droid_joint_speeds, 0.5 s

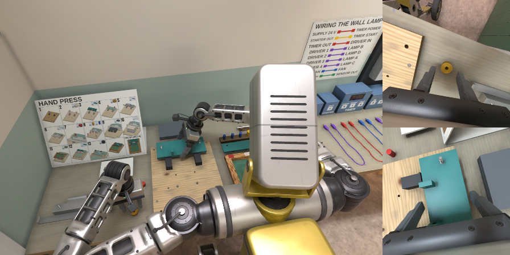R joints 91 -6 -96 60 -74 61 -27, 480 178 53, 0 46 -89, 100 0 0, 102. L joints 100 112 -97 139 89 -94 34, 223 392 50, 0 0 -100, -12 99 0, 47. Torso joints 321. Base. Camera -216 229 814, 72 -10 -68, -17 -99 -3

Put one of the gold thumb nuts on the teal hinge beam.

[0.13, 0.04, 0.08, 0.01, 0.08, 0.16, -0.04, 0.07, -0.09, 0.00, -0.12, -0.02, -0.13, 0.15, -0.16, 0.58, 0.000, 0.000, 0.000, 0.000]
